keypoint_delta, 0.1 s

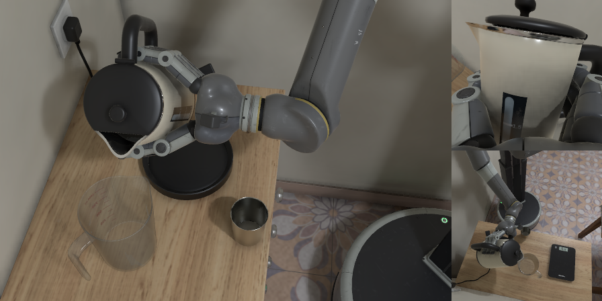R -149 648 556, -99 -1 15, 10 -74 67, 132, tips 0 -87 177, 30 67 178, 0 68 179, -30 70 179. Camera 886, 0 82 58, 100 0 0

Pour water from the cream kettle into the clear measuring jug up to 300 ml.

R492502494503500525496502479t500518505i500485501m500487501r500494501
